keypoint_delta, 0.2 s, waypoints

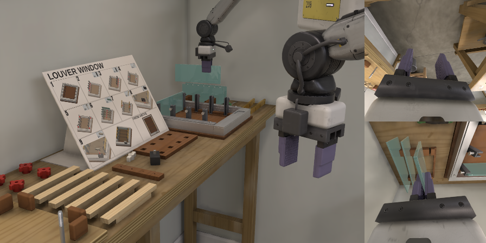R 105 289 1781, 1 100 0, -33 0 -94, 4. L 198 253 627, 0 100 -1, 66 -1 -75, 52. Base. Camera 453, 0 28 96, 100 0 0

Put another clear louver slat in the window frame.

R486499466494501498507501504 L500500500 B500500500
